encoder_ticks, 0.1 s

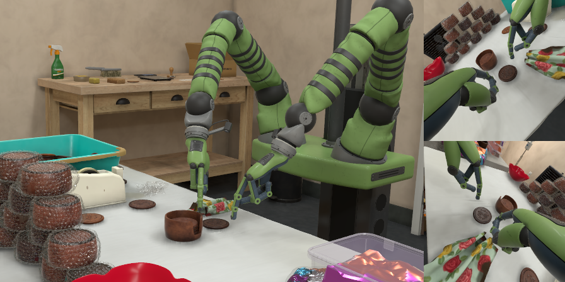R joints -28 56 -6 86 -10 17 -12, 670 98 49, -8 -7 -99, 73 68 -10, 0, tips 35 91 108, 30 119 144, 5 30 68. L joints 17 31 8 112 -51 9 16, 623 302 49, -10 3 -99, -96 27 10, 0, tips 35 -91 109, 30 -119 144, 5 -30 68. Torso joints 388. Camera 1652 1312 502, -63 -75 -19, -77 64 3
1726,2684,1983,3025,1938,2247,1906,0,35,91,108,30,119,144,5,30,68,2240,2399,2135,3322,1470,2154,2227,0,35,-91,109,30,-119,144,5,-30,68,388

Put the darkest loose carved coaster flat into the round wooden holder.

1728,2698,1982,3026,1938,2232,1907,0,35,91,108,30,119,144,5,30,68,2203,2414,2090,3325,1457,2127,2252,0,35,-91,109,30,-119,144,5,-30,68,388
